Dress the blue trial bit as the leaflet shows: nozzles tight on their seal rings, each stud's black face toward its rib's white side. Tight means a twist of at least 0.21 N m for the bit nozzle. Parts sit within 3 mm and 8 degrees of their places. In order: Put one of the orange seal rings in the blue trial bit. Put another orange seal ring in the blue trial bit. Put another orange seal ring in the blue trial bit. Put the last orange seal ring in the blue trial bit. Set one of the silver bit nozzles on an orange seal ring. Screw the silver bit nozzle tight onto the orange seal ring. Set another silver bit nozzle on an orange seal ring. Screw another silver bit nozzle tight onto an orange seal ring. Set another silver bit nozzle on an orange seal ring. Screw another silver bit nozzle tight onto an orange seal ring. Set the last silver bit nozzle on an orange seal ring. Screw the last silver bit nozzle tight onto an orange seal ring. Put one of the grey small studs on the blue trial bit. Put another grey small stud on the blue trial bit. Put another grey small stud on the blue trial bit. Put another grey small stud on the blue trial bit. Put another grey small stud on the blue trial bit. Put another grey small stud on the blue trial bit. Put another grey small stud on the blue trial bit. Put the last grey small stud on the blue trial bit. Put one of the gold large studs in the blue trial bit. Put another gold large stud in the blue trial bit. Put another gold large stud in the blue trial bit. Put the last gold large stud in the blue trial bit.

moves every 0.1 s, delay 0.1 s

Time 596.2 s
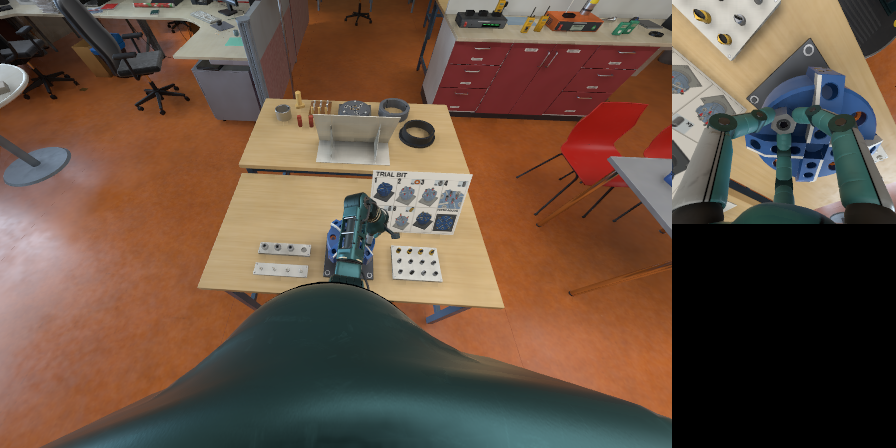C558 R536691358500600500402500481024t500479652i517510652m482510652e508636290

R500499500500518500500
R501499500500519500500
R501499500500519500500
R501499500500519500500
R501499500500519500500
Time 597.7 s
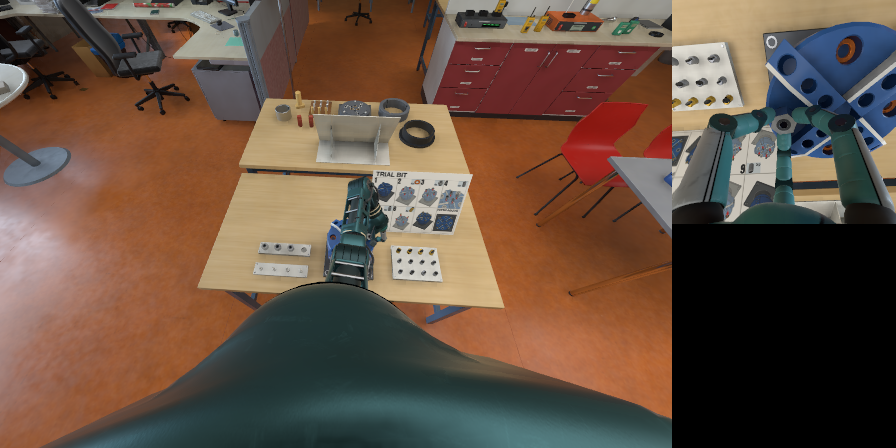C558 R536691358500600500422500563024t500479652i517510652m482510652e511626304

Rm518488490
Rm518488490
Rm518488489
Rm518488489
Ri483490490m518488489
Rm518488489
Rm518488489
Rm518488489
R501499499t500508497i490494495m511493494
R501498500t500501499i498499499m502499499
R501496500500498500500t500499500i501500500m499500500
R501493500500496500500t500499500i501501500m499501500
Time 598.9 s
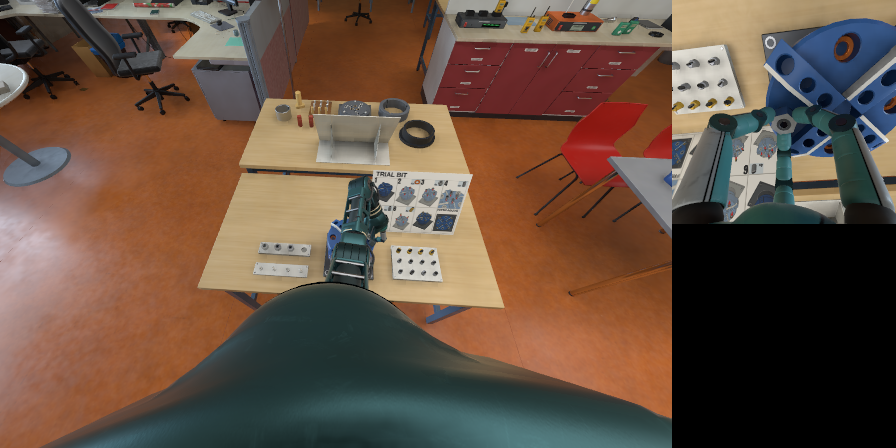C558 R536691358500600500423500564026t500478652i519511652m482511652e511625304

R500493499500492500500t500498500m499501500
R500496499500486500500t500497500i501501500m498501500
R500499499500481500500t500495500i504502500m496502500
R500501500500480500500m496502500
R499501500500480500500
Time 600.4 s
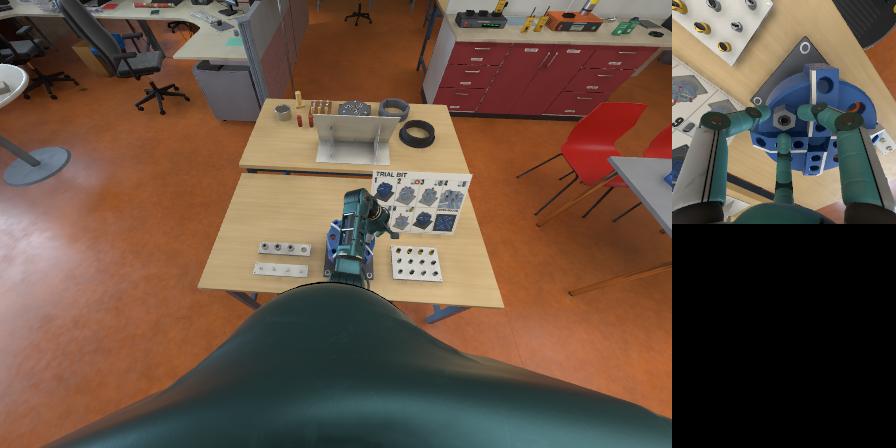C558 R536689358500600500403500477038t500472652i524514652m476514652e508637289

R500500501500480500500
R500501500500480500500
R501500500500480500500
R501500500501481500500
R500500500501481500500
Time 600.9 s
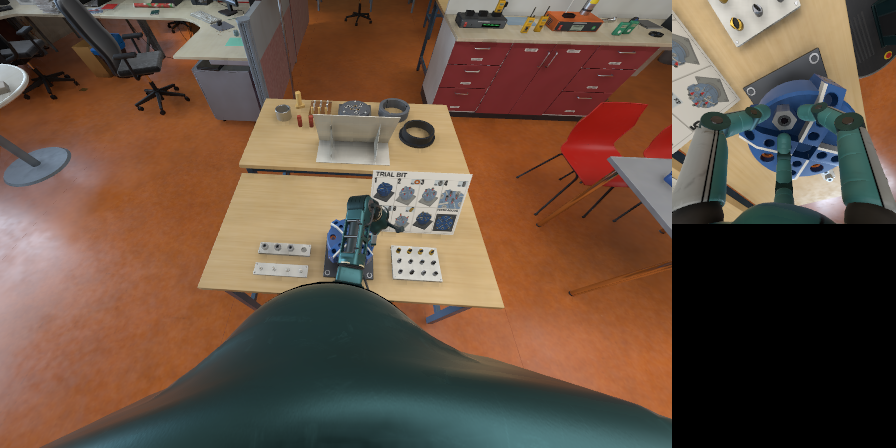C558 R536689358500600499416500445038t500472652i524514652m476514652e509639284

R499501500500481500500
R499502500500481500500
R499503500500484500500
R500503500500489500500
R500503500500493501500
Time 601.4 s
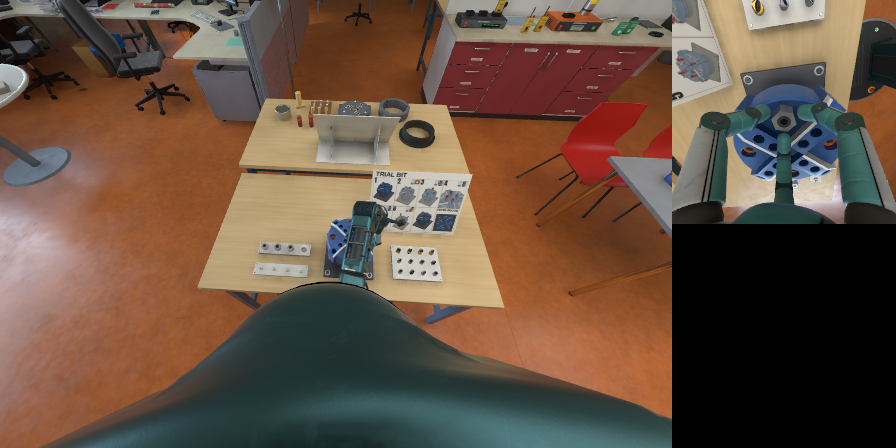C558 R536689358500600500437500422038t500472652i524514652m476514652e509640281

R500503500500496501500
R500503499500497500500
hold
hold
hold
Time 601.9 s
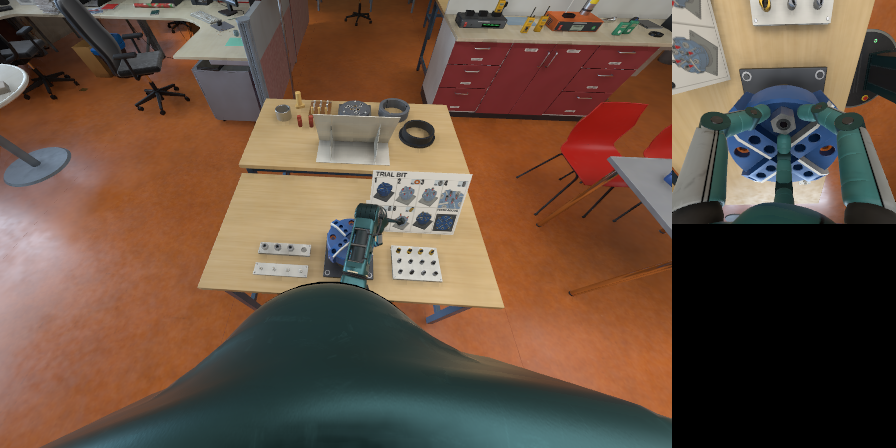C558 R536691358500600500442500418038t500472652i524514652m476514652e509640280

Rt500504500i497498500m504498500
Rt500505500i496498500
Rm504498500
Rt500505500i496498500m504498500
Rt500505500i496498500m501500500
Rt500499500i496498500
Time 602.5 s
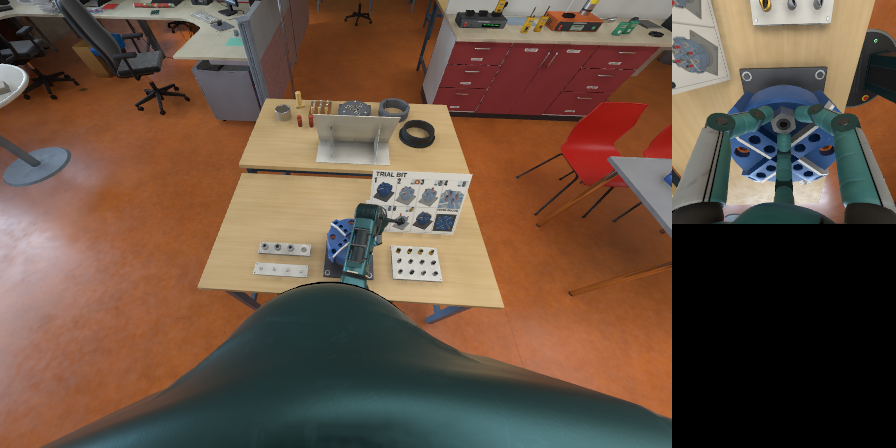C558 R536691358500600500442500418028t500478653i519511652m480511653e509640280

Rt500504498i495497498m506496497
R499500500t500510496i490494495m513492494
Rt500512495i488493493m515491493
Ri488493493
Rt500511495
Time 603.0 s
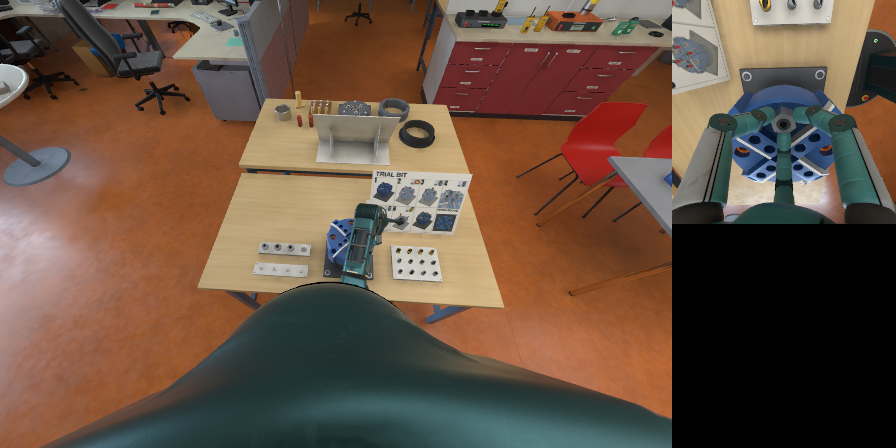C558 R536691358500600500442500418025t500479652i517510652m482511652e509640280

Ri487493493
Rm514491493
Rt500512495
hold
Ri487492493
R499499500
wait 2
R500499500500503500500t500513494i485491492m516490491
R500499500501507500500t500515493i483490490m518489490
R500499500500512500500m518489490
R500499500500516500500m518489490
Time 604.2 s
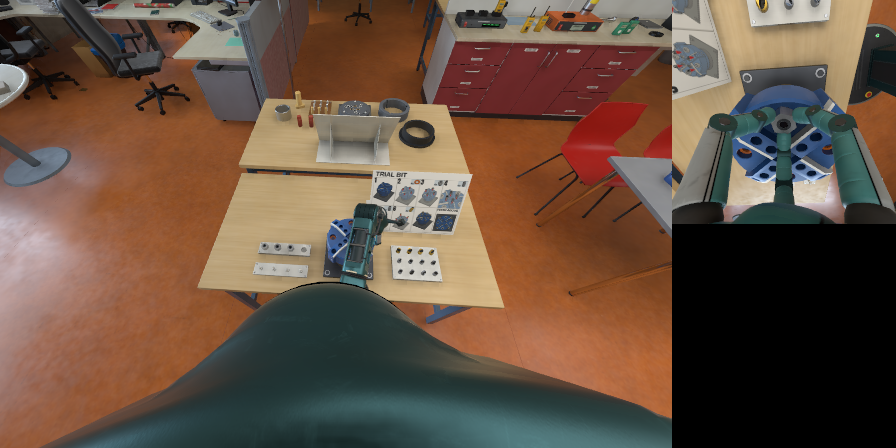C558 R536691358500600500435500424024t500480652i517510652m482510652e509640280

R500499500500518500500m518489490
R500498500500519500500
R500499500500519500500
R500499499500519500500
R500498499500519500500
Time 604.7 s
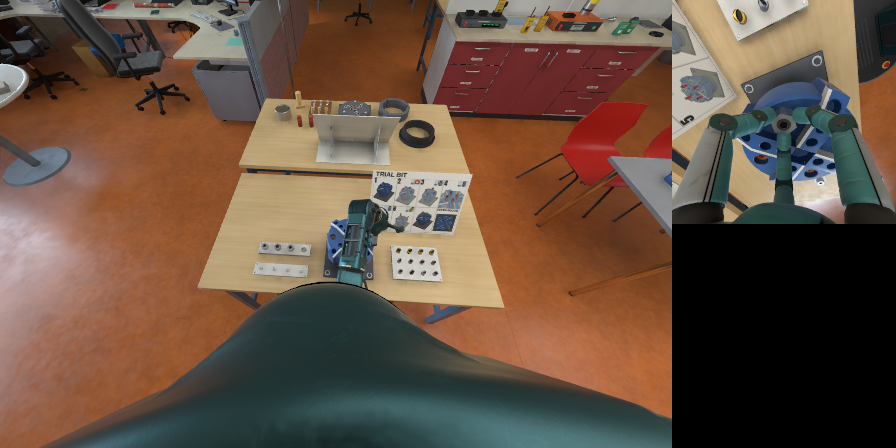C558 R536691358500600500416500446024t500480652i517510651m482510652e508639283

R500498500499519500500
R500498500499519500500
R499498500500518500500
R499498500500518499500
R500498500500519499500
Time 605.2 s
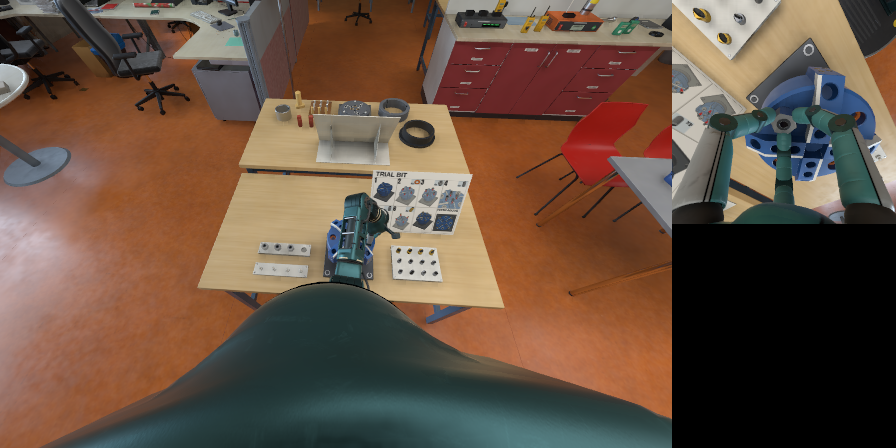C558 R536691358500600500402500480024t500480652i517510651m482510652e508636289

R500498500500519500500
R500498500500519500500
R500498500500519500500
R500498500500519500500
R501498500500518500500
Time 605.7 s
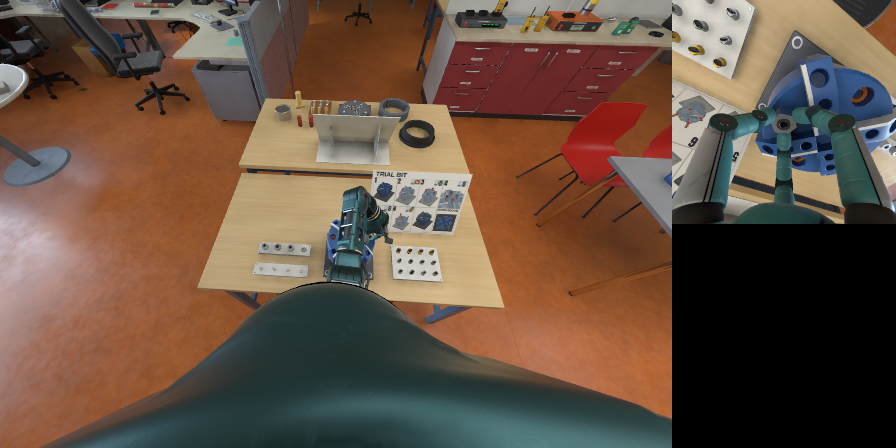C558 R536691358500600501401500514024t500480652i517510651m482510652e508633295

R501498500500518500500
R501498500500519500500
R500499500499519500500
R500499500499519500500
R500499499500518501500m517489490
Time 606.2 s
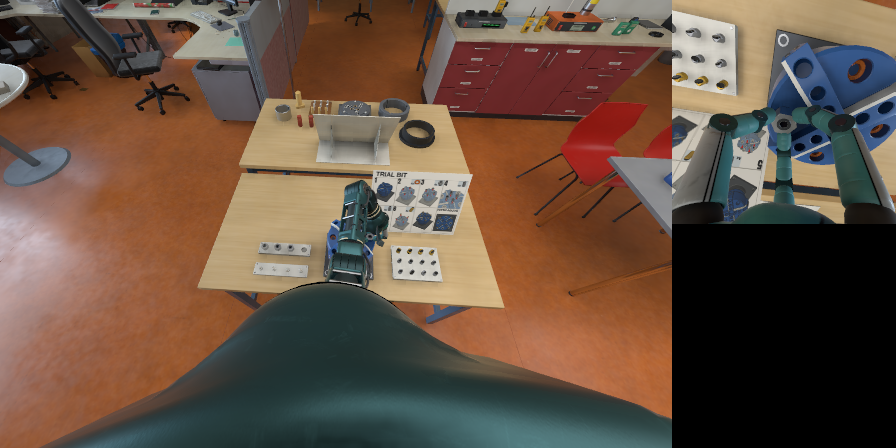C558 R536691358501600500409501542024t500480652i517510651m482510652e509630300

R500499499500516501500m517489490
R500499499500513500500m517489490
R500499499500510500500m517489490
R500499499500507500500m517489490
Rm517489490
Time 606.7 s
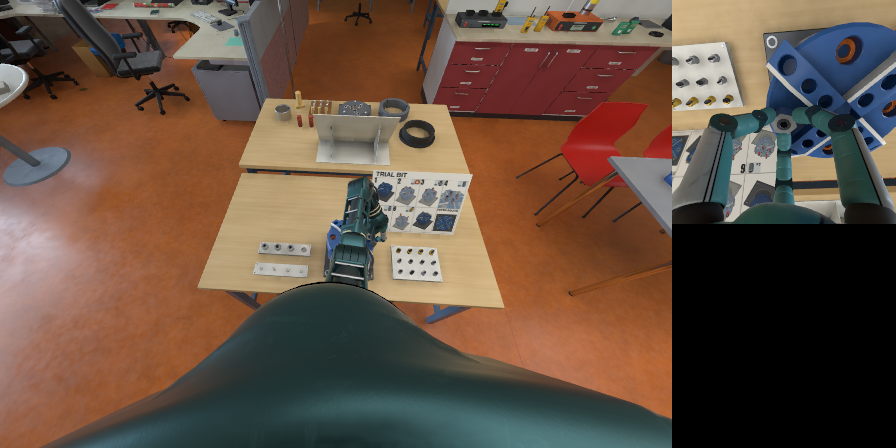C558 R536691358500600500423500563024t500480652i517510651m482510652e511626304

Rm517488490
Rm517488490
Rm517488490
Rm517488490
Rm517488490
Rm517488490
Rm517488490
Rm517488490
Rt500513494i485491492m516489492
Rt500506498i493496497m507495497
R500497500t500499500i501500500m499500500
R500495500500498500500t500499500
R501493499500495500500t500498500i501501500m499501500
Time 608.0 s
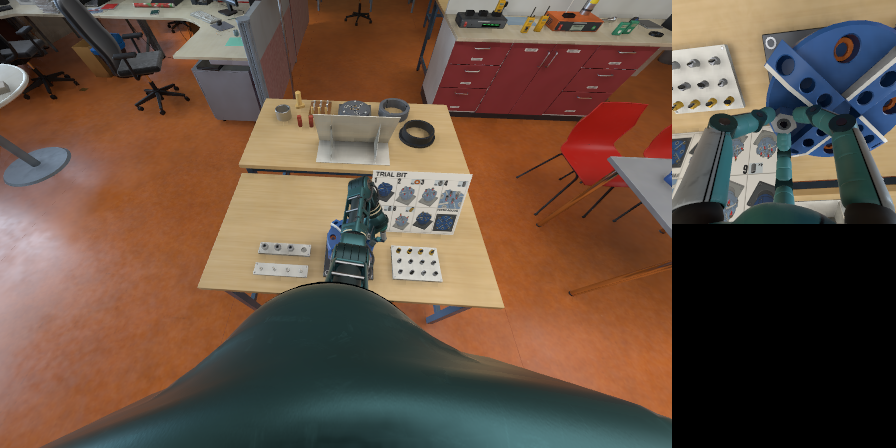C558 R536690358500600500423500563027t500478652i519511652m481511653e511626304

R501495499500489500500i501501499m499501499
R501497500500484500500t500496500i503502500m497502500
R500499500500481500500t500496500i504502500m496502500
R499500500500480500500t500496500
R499501500500480500500
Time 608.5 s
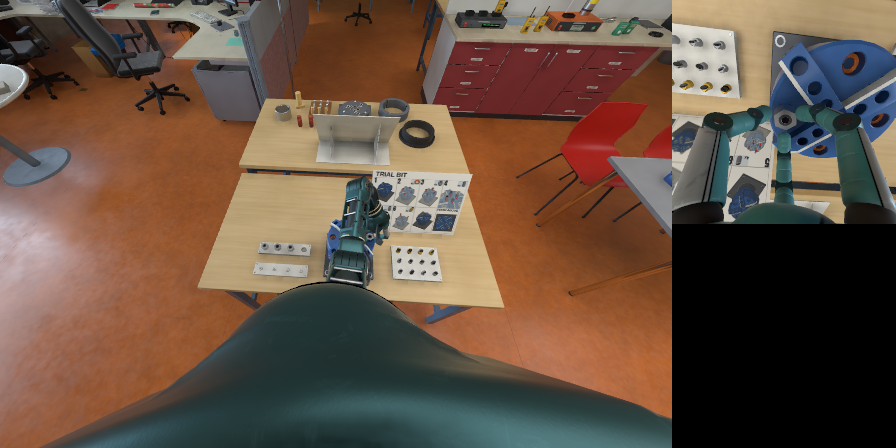C558 R536688358500600500410500544035t500474652i522513652m477513652e510628301

R500500501500480500500
R501499500500480500500i501501500
R500499500500481500500
R500500500500481500500
R500500500501481500500
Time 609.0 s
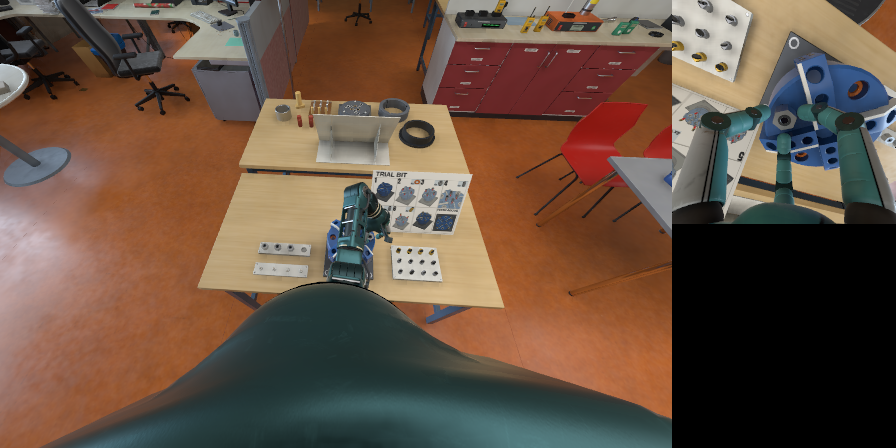C558 R536688358500600499400500506038t500473652i524514652m476514652e508633294

R500500499501480500500
R499500500500480500500
R499500500500481500500
R500500500500481500500
R500500499501481500500
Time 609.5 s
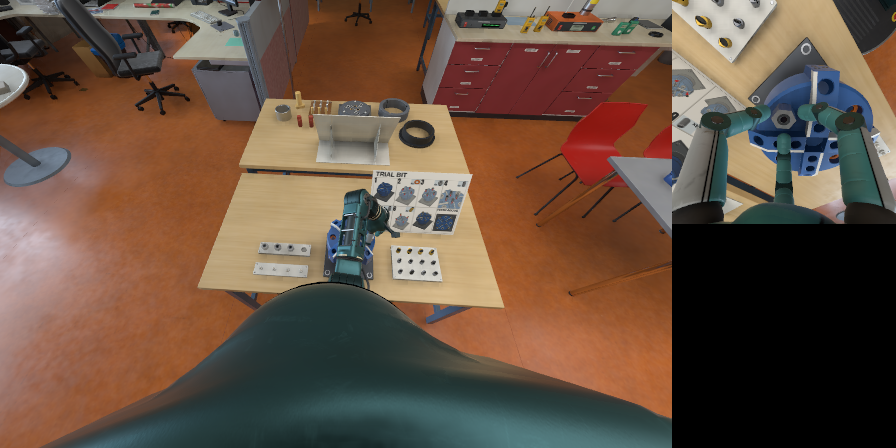C558 R536688358500600500403500475038t500473652i524514652m476514652e508636290

R500500500501480500500
R500500500500480500500
R500500501500480500500
R500500501500481500500
R500501500500481500500
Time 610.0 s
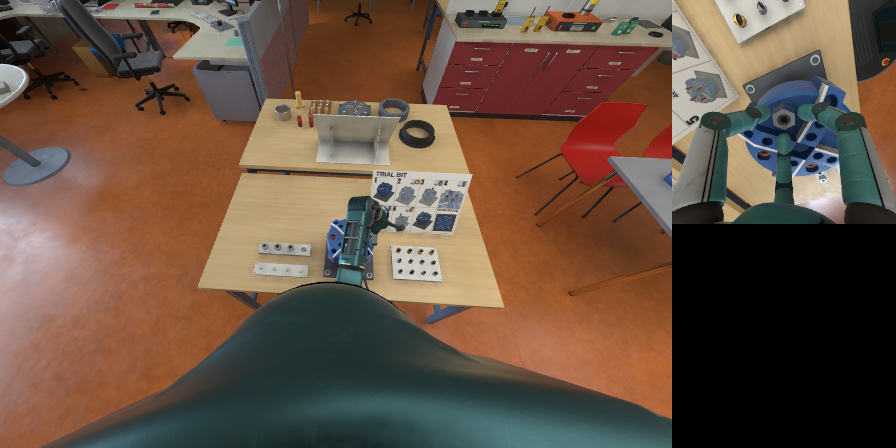C558 R536688358500600500420500441038t500473652i524514652m476514652e509639284

R500500500501481500500
R500501500501480500500
R500501500500481500500
R500502500500482500500
R500504500500486501500
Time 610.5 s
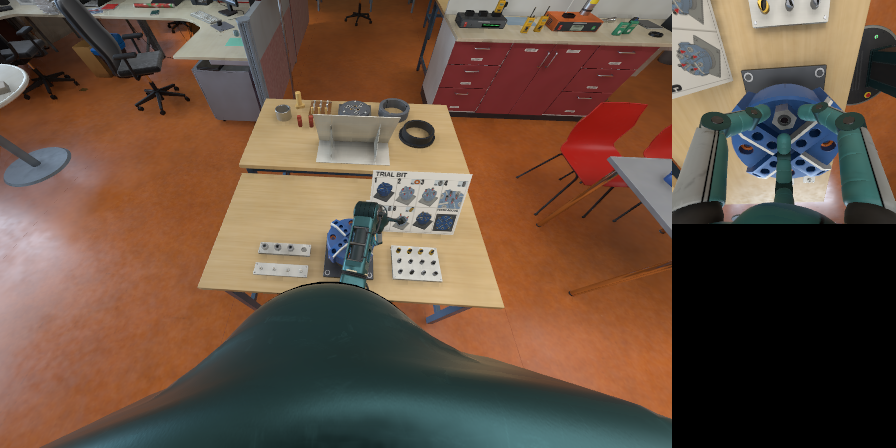C558 R536689358501600500444500417038t500473652i524514652m476514652e509640280

R500505500500490501500
R500504500500494500500
R500502499500496500500
hold
R500500500
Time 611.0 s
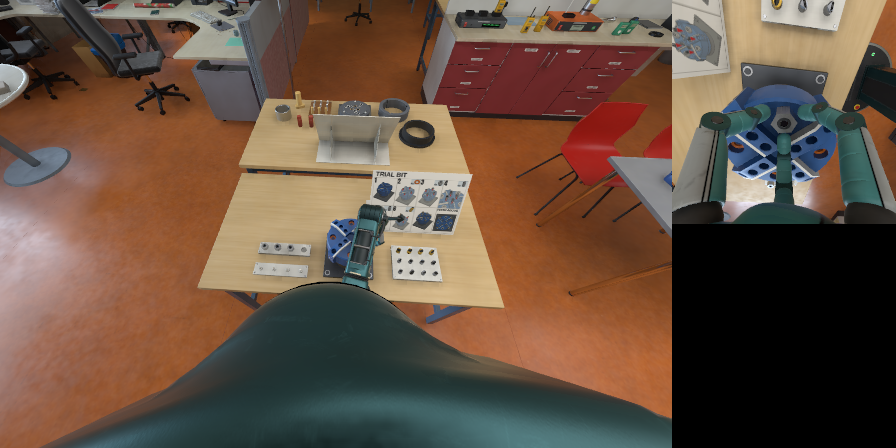C558 R536690358500600500454500411038t500473652i524514652m476514652e510641279

hold
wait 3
Rt500504500i498499500m503498500
Rt500505500i497498500m504498500
Rt500505500m504498500
Rt500505500i497498500m504498500
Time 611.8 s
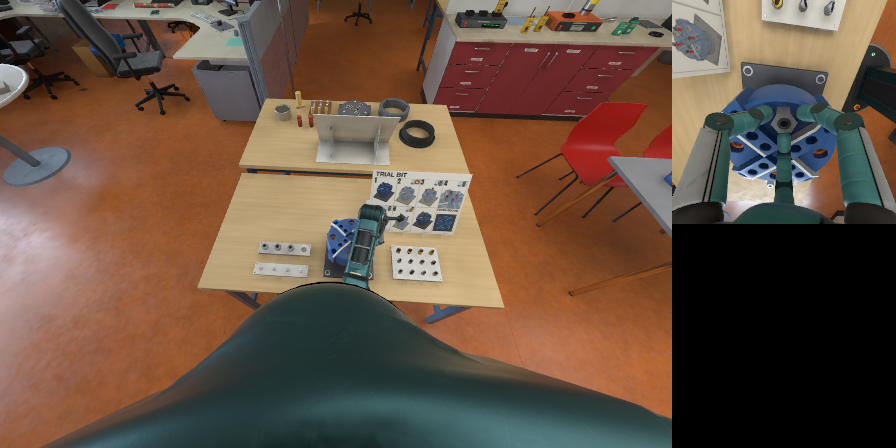C558 R536690358500600500454500411032t500477652i522513652m479512652e510641279

Rt500505500i497498500m504498500
Rt500502500i497498500m504498500
Rt500499500i497498501m500500499
Ri497498501
Rt500506498i496498498m506496497
Rt500512496i490494494m513492495
Rt500513495i488493493m515491494
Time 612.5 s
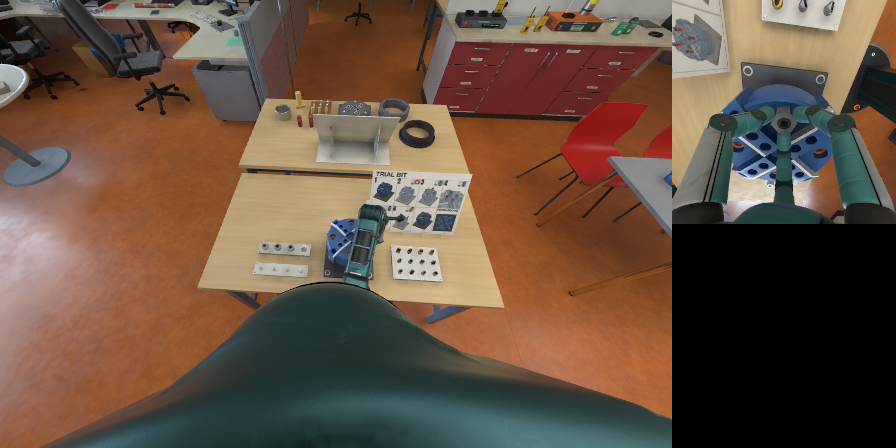C558 R536690358500600500454500411023t500481653i518510652m483510652e510641279

hold
Rt500511495m514492493
hold
R501500499
hold
Rm515492493
Rt500513494i486492492m517491491
Rt500512494i487493493m515492492
R500500499500503500500t500514493i485492492m518491490
R500500499500506500500t500515493i484491491m520489489
R500500499500511500500i483491491m520489489
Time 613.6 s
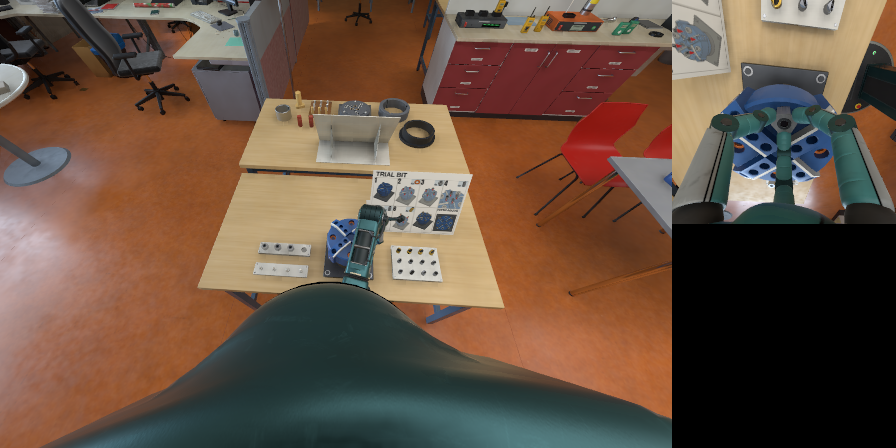C558 R536690358500600500450500413022t500481652i517510652m483510652e510641279

R500500499500516500500m520490489
R500499499500519499500m520490489
R500499499499519499500m520490489
R500499499499519500500
R500500499500518500500
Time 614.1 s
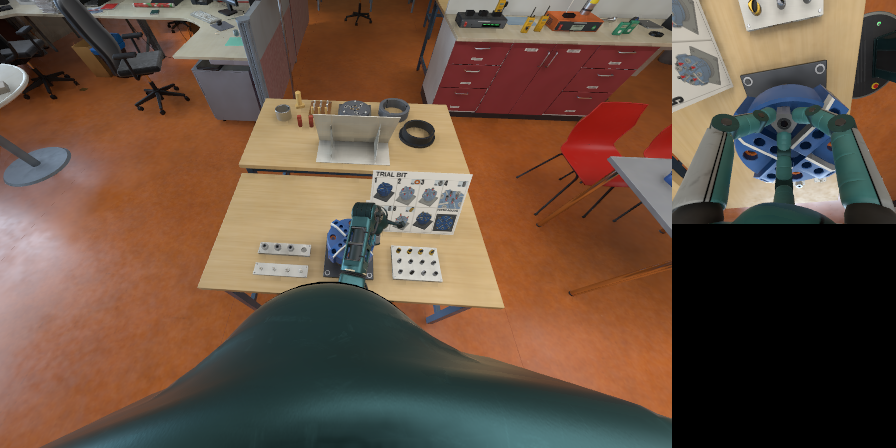C558 R536690358500600500426500432022t500481652i517510652m483510652e509640282

R500500499500519500500
R500500499500519500500t500513494i488493493m517492491
R500500499499519500500t500511495i489494495m515493492
R500500499499519500500t500513494i487493494m517492491
R500500499500519500500i487492493m518491490
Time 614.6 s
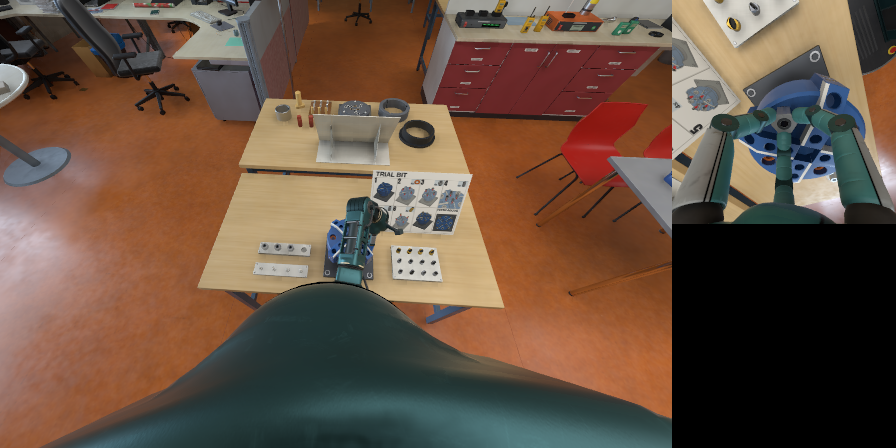C558 R536691358500600500408500460023t500481652i517510652m483510652e508638286

R500499499500519500500t500511495i490494495m515493493
R500500499500518500500t500512495i488493494m517492492
R500500499499518500500i489494495m516493492
R500500499499519500500m516493492
R501501499499519500500t500513494i487493494m518492491
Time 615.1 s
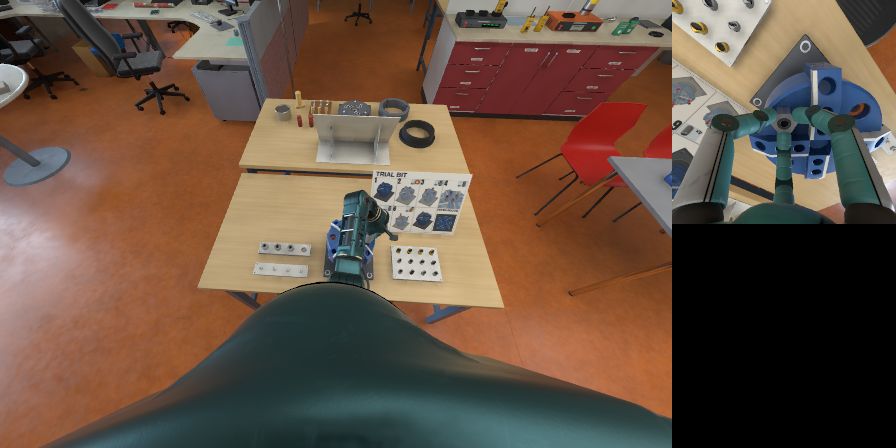C558 R536691358500600500400500493023t500481652i517510652m483510652e508635291

R501500499500519500500t500515493i485492492m520491489
R500500499500518500500i484491491m521490488
R500500499500519500500m521490488
R500500499499519500500i485492492m520491489
R500500499499519500500t500511495i490495495m516493492
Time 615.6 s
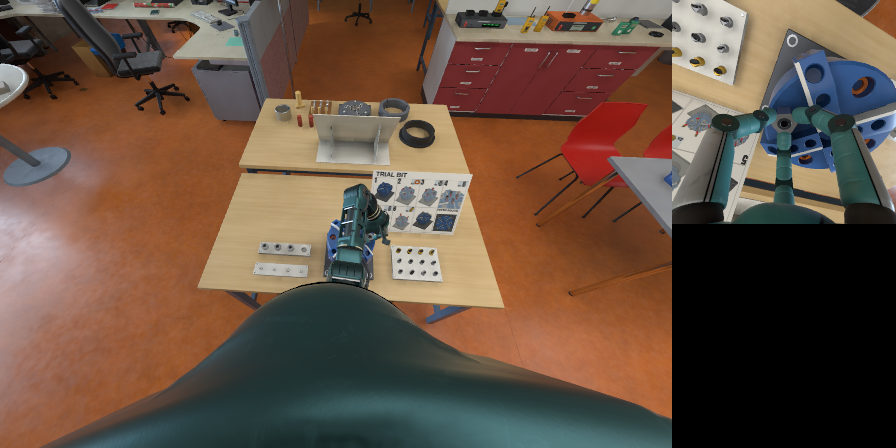C558 R536691358500600500403500526022t500481652i517510652m483510652e509631297

R500500499500518500500m516493492
R500500499500519500500t500512494i488494494m518493491
R499501499500519500500m518492491
R499501499500517501500i488494495m518493491
R499500499500513501500t500514494i486493494m520492490
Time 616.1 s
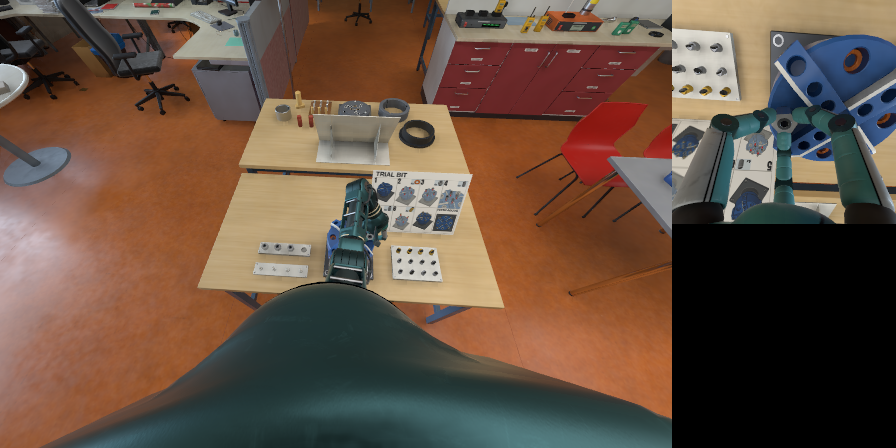C558 R536691358500600501417500556023t500481652i517510652m483510652e510627302

R499500500499510500500t500515493i485492492m522491488
R499500500499507500500i484492492m522490488
Rm522491488
Ri485492492m522491488
Ri485492492m522491488
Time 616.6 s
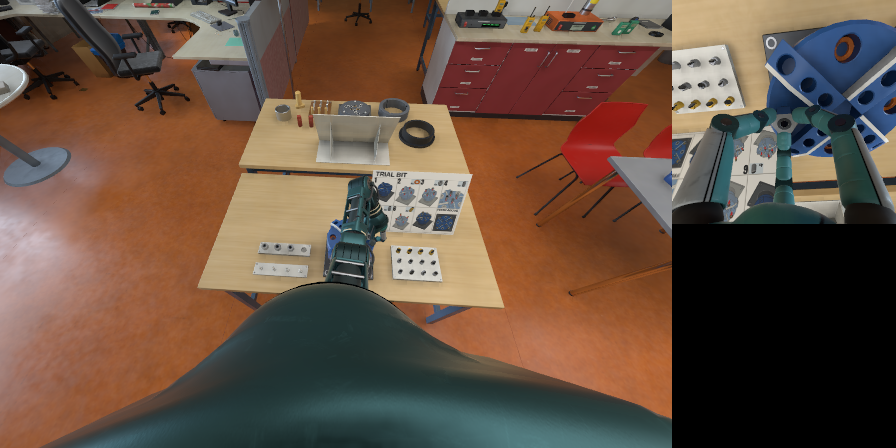C558 R536691358500600500423500564022t500481652i517510652m483510652e511625305

Ri485492492m522491488
Ri485492492m522491488
Rm522491488
Rm522491488
Rm522491488
Rm522491488
Ri486492493m521491488
R499499500t500507497i493496497m511496495
R500498500t500499500i500500501m500500501
R500496500500499500500i501500500m499500500
R500494499500495500500t500499500i501501500m499501500
R500494499500490500500t500498500i502501499m499501499
R501496499501484500500t500497499i503502499m498501499
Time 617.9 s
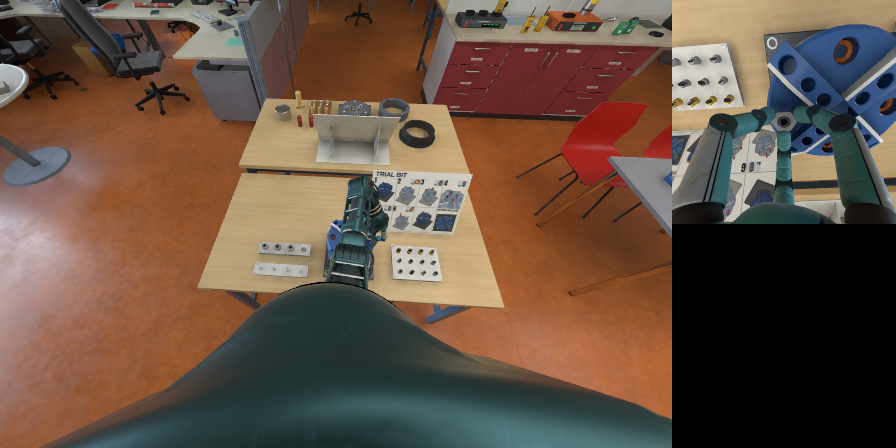C558 R536689358500600500420500560027t500479652i519511652m481511653e511626304

R501499499500481500500t500494500i504503500m496503500
R500500500500480500500
R499500501500481500500
R500500501501481500500i502501500m498501500
R500501500500480500500t500499500
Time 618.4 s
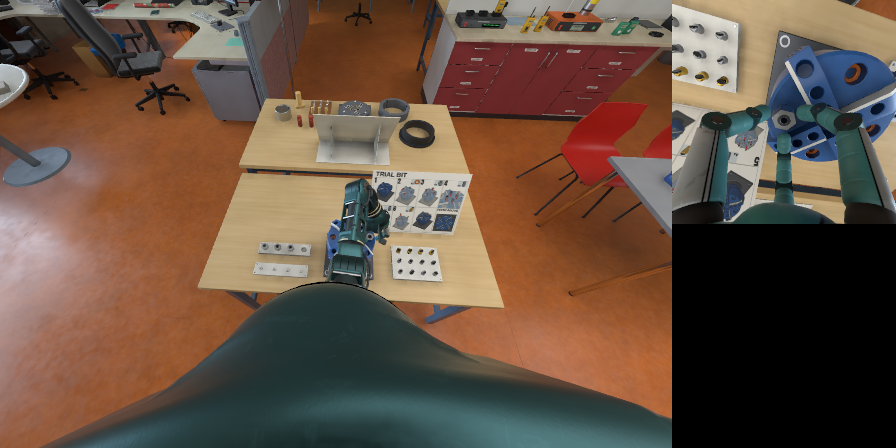C558 R536688358500600500404500528037t500473652i523513652m477514652e509631298

R500500499500480500500
R500500499500481500500
R500500500501481500500
R500500500501480500500
R500500500500480500500
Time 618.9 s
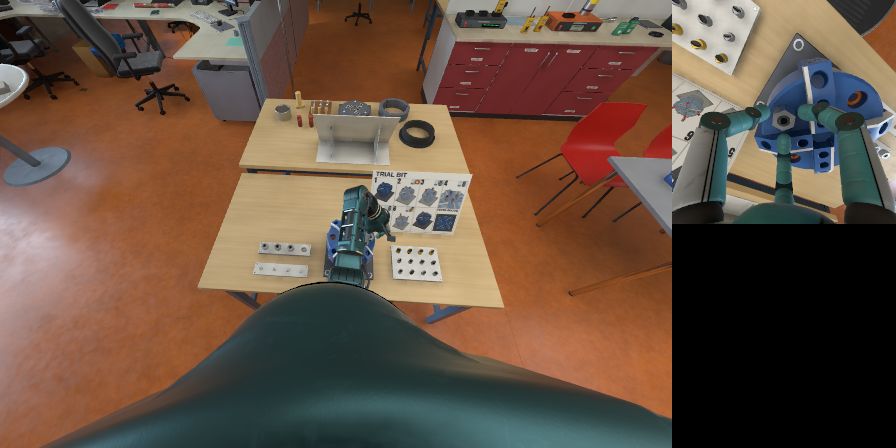C558 R536688358500600500400500493039t500472652i524514652m476514652e508635291

R500500500500481499500
R499500500500481500500
R500500500501481500500
R500500500501480500500
R500501499500480500500
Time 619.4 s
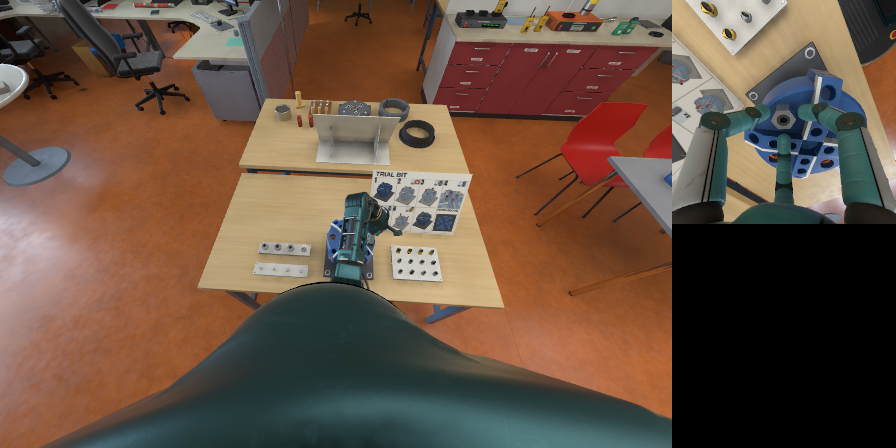C558 R536689358500600500409500459039t500472652i524514652m476514652e508638286

R500500500500480500500
R500500500500481500500
R500500500500481500500
R500500500500481500500
R501500500501480501500
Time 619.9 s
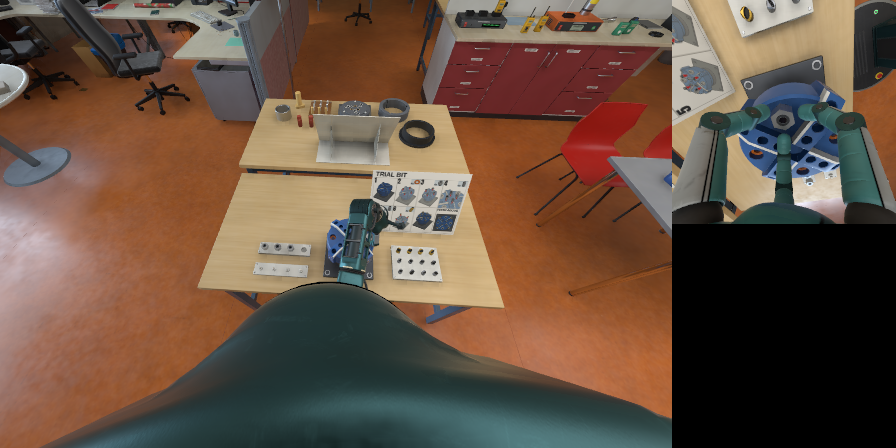C558 R536689358500600499428500431039t500472652i524514652m476514652e509640282

R500501501501481501500
R500502501500482500500
R499504500500485500500
R500505499500490500500
R500504500500494500500
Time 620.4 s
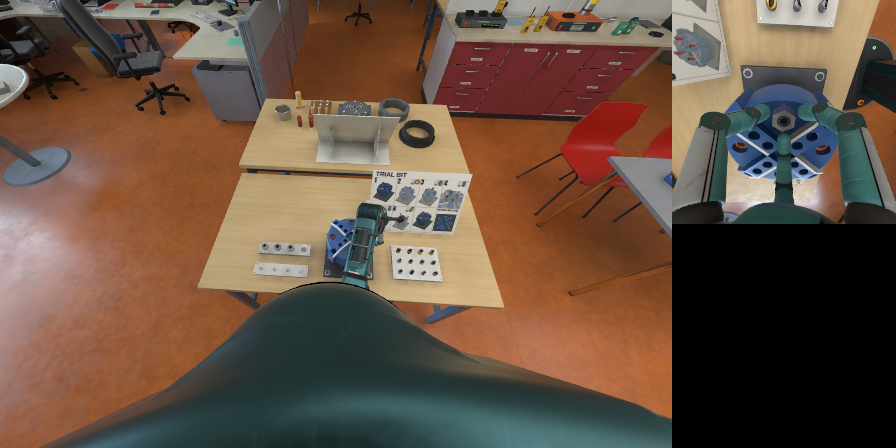C558 R536690358500600500450500413039t500472652i524514652m476514652e510641279

R500502500500496500500
R500501500
hold
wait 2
Rt500505500i497498500m504498500
hold
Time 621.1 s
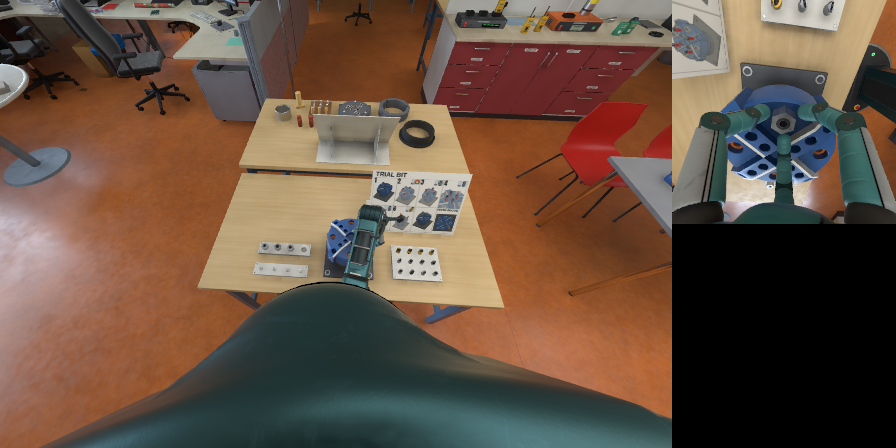C558 R536691358500600500453500411039t500472652i524514652m476514652e510641279

Rt500505500i497498500m504498500
Rt500505500i496498500m504498500
Rt500499500m504498500
R500500500i496498500m499500500
Rt500502499i501500500m501500499
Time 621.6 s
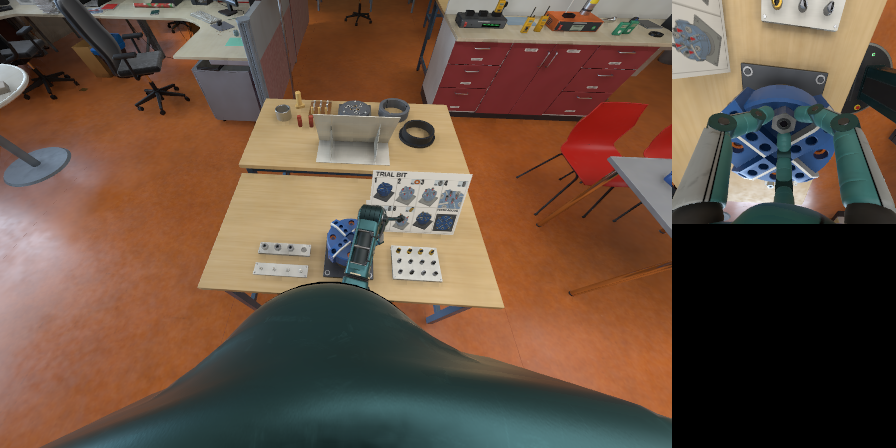C558 R536691358500600500453500411030t500476653i519511652m480512653e510641279

Rt500509497i493496497m508495496
Rt500513496i488493494m514492494
Rt500511496m512493495
Rt500511496i488493494m513492494
R500500500500502500500
R500500500500505500500
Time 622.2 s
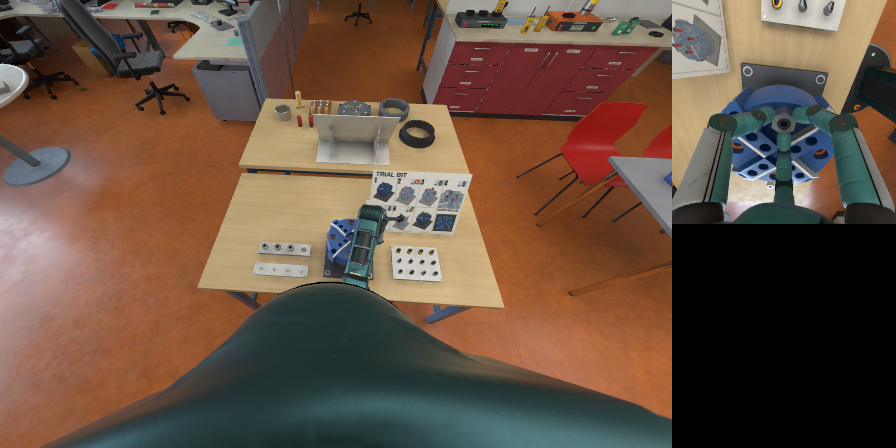C558 R536691358500600500453500412025t500479652i518510652m482511652e510641279

R500499500500511500500
R500499500500516500500
R500499500500518500500
R500499500500518500500
R500499500500519500500
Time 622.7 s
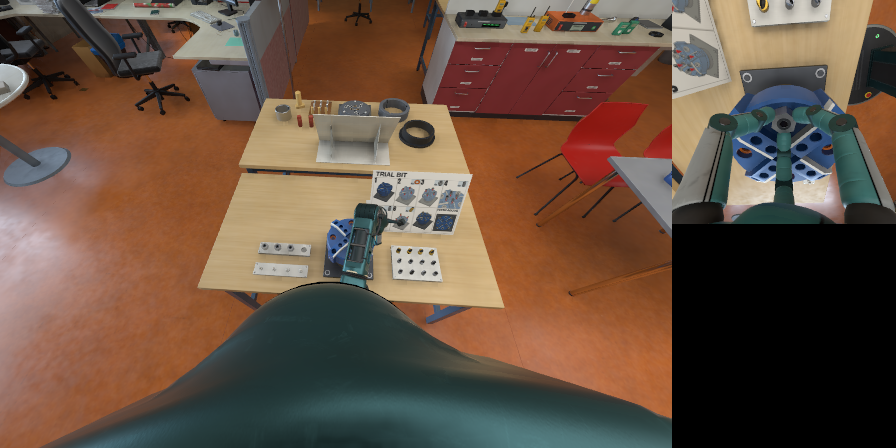C558 R536691358500600500434500425025t500479652i518510652m482511652e509640281

R500499500500519500500
R500500500500519500500
R500500499500519500500
R499500499500519500500
R499500500499519500500i488494494m514493493
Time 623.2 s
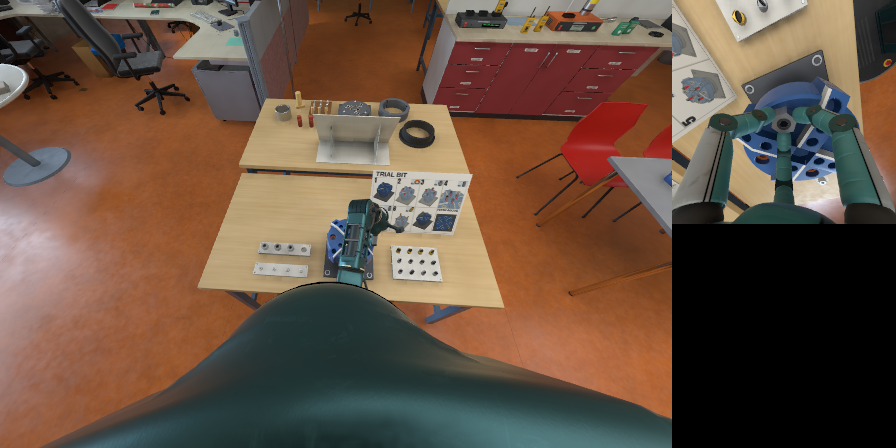C558 R536691358500600501413500451025t500479652i518510652m481511652e508639285

R500500500499519500500t500511495i488494494m514494493
R500500500500518500500i487494494m515493493
R500500500500518500500i488494494m514494493
R500499500500519500500i488494494m514494493
R500499500499519500500i488494495m514494494
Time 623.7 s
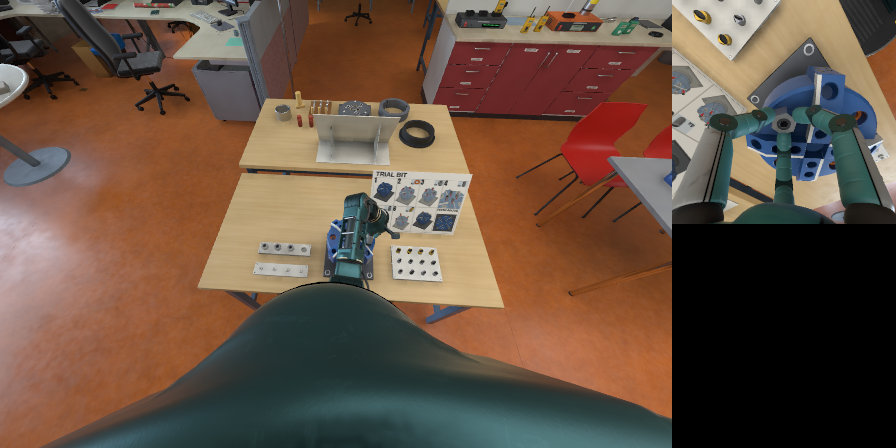C558 R536691358500600501402500482025t500479652i518510652m482511652e508636290

R500500500499519500500i488495495m514494494
R500500500500519500500i488495494m514494493
R500500499500519500500i488495494m514494493
R500499499500518500500i488495494m514494493
R500499499499518500500i488495495m514494494
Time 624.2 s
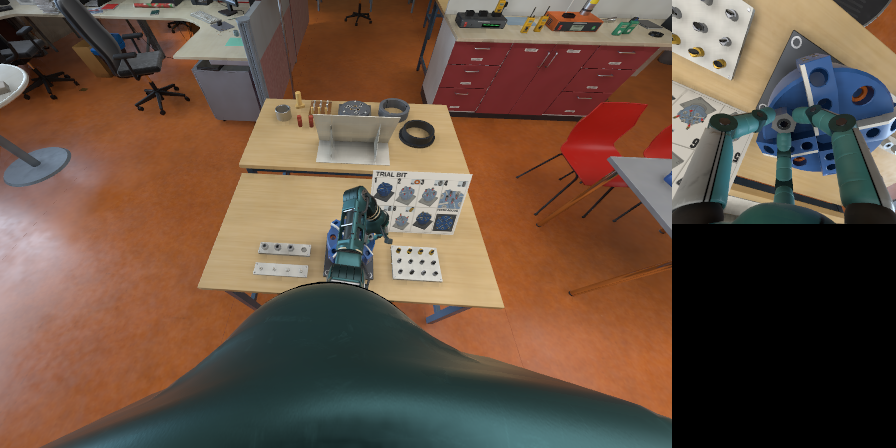C558 R536691358500600500401500516025t500479652i518510651m482511652e509632296

R500499499500519500500i488495495m515494494
R500499499500519500500i488495495m515494494
R500499500500519500500i488495494m515495493
R500500500499519500500i488495494m515495493
R500500500500517501500i488495494m515495493
